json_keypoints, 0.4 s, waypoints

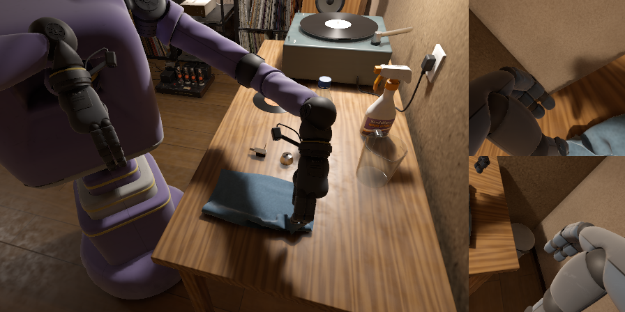R 409 59 220, 0 0 -100, 100 0 0, 83, tips 17 -11 104, 26 92 107, 7 92 107. L 640 353 80, 9 -18 -98, -83 53 -17, 38, tips 17 -14 106, 26 -67 106, 7 -67 106. Camera 883 89 566, -65 33 -69, 48 87 -4
{"right": {"points": [409.5, 59.6, 340.4, 358.0, 59.3, 220.5, 460.6, 59.2, 220.3], "thumb": [16.7, -10.7, 104.2], "index": [26.3, 91.7, 106.6], "middle": [7.2, 91.7, 106.6]}, "left": {"points": [629.8, 374.5, 197.6, 616.5, 368.1, 75.1, 664.2, 337.3, 85.1], "thumb": [16.7, -13.6, 105.7], "index": [26.3, -66.8, 106.3], "middle": [7.2, -66.8, 106.3]}}

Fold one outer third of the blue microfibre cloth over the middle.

{"right": {"points": [409.4, 59.4, 340.8, 357.9, 59.3, 220.8, 460.5, 59.3, 220.7]}, "left": {"points": [635.0, 373.9, 206.3, 617.7, 370.3, 84.1, 665.0, 338.3, 92.0], "thumb": [16.7, -13.4, 105.5], "index": [26.3, -67.4, 106.5], "middle": [7.2, -65.9, 106.5]}}
